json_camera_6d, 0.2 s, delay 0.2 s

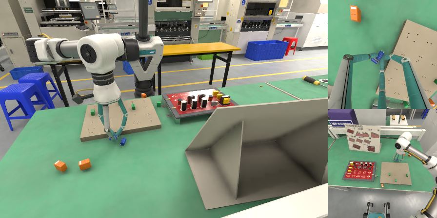R -174 92 592, 1 85 53, -7 -52 85, 7, tips 0 -22 198, 4 1 199, -4 1 199. Base. Camera 398, 0 -85 -53
{"arm": {"position": [-0.174, 0.092, 0.592], "rotation": [-0.998, 0.041, -0.054, -0.067, -0.524, 0.849], "gripper": 0.007, "thumb": [0.000, -0.022, 0.198], "index": [0.004, 0.001, 0.199], "middle": [-0.004, 0.001, 0.199]}, "base": [0.000, 0.000, 0.000]}

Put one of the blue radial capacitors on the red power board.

{"arm": {"position": [-0.167, 0.099, 0.564], "rotation": [-0.784, -0.321, 0.531, 0.620, -0.415, 0.665], "gripper": 0.022, "thumb": [0.000, -0.007, 0.193], "index": [-0.020, -0.011, 0.187], "middle": [0.019, -0.011, 0.187]}, "base": [0.000, 0.000, 0.000]}
